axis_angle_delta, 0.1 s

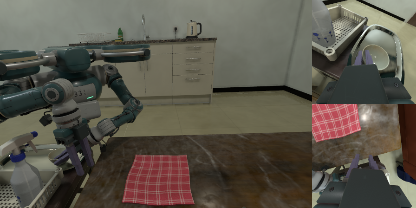R 433 -143 129, 11 7 -99, 39 -92 -3, 28. L 199 -165 41, -45 -74 -50, -89 33 31, 9. Camera 892 -282 468, -68 65 -34, 70 72 -4

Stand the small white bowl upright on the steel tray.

right position: -0.1 0.0 0.0
left position: 0.0 0.0 -0.4; rotation: 0.26 -0.94 0.24 0.4; gripper: 2.8
